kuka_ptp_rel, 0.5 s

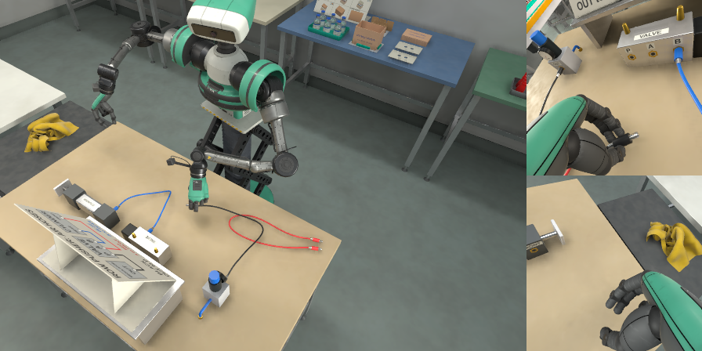R joints 37 84 -38 122 67 -75 93, 428 -325 205, -2 43 -90, 63 -70 -34, 25, tips 15 27 124, 24 67 125, 6 67 125, -10 40 66, -22 40 59. L joints 24 45 -45 121 15 -99 97, 414 196 75, -1 -14 -99, -68 -72 11, 8, tips 14 -36 124, 24 -59 125, 6 -59 125, -9 -41 57, -21 -41 52. Torso joints 324. Base. Camera 880 918 1184, -52 -42 -74, -66 75 4

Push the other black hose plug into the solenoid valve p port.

R: GRIP(24.9)
L: PTP_REL {A1 2.68, A2 -11.89, A3 10.59, A4 -13.96, A5 2.99, A6 -13.21, A7 17.07}
L: GRIP(0.0)
L: SET_thumb({thumb_x 0.2, thumb_y 2.7, thumb_z 1.9})
L: SET_index({index_x 0.0, index_y -1.5, index_z 1.0})
L: SET_middle({middle_x -0.3, middle_y 0.1, middle_z -0.1})
L: SET_ring({ring_x -0.6, ring_y -2.5, ring_z -1.5})
L: SET_little({little_x -0.3, little_y -0.8, little_z -1.0})
